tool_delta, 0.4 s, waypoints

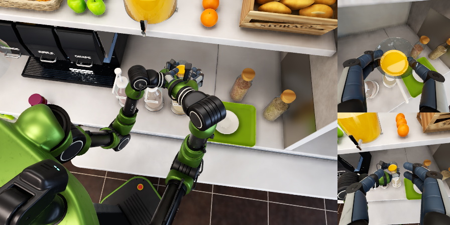R 51 696 434, 11 53 84, 99 1 -14, 42, tips 0 -30 146, 12 29 147, -12 29 146. L 52 905 575, 51 53 68, 80 0 -60, 51, tips 0 36 145, 12 -31 146, -12 -33 146. Camera 1402, -1 92 38, 100 1 0

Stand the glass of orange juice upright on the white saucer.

R460578438492513503501t500500500i500500500m500501500 L460601535494500503486t500471492i500524492m500527492
